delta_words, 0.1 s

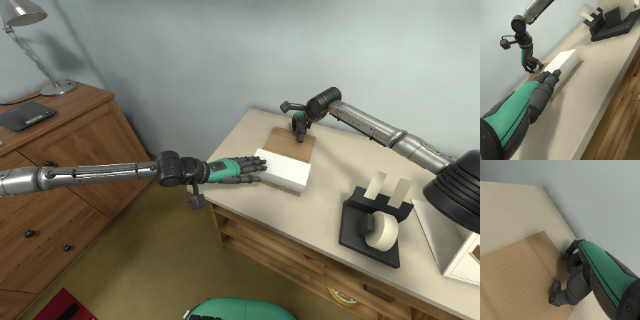R 214 451 528, 0 100 -7, 0 7 100, 30, tips 16 17 107, 15 81 108, 6 43 74, -10 40 66, -21 39 59. L -12 453 291, 28 96 5, -83 27 -50, 32, tips 57 -104 74, 27 -145 95, 5 -157 97, -17 -149 93, -39 -120 88. Base. Camera 455, -1 74 67, 100 1 0

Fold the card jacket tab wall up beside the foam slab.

R left 3 up 27 near 3 ccw 1 close 3t499500500i501494499m500500500l500500500 L left 1 down 6 near 1 tipnear 2 tipleft 2 close 4t499500500i500501502m499507508r499507508l499498497 B500500500
